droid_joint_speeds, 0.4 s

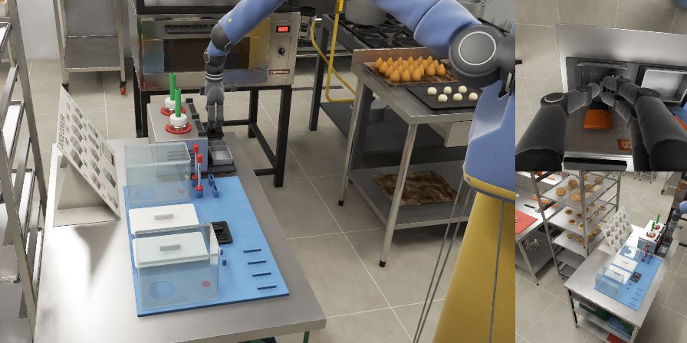R joints 34 118 -103 80 -25 30 23, 8 -1089 88, 0 -2 -100, 69 73 -1, 3, tips 0 -14 176, 15 12 178, -15 11 178. Torso joints 836. Base. Camera 1535 -42 1000, -75 -42 -51, -51 86 6

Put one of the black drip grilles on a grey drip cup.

[0.01, -0.02, -0.02, -0.01, 0.01, 0.00, 0.00, 1.00, 0.000, 0.000, 0.000, 0.000, 0.000, 0.000, 0.000, 0.000, 0.000, 0.000, 0.000, 0.000, 0.000]
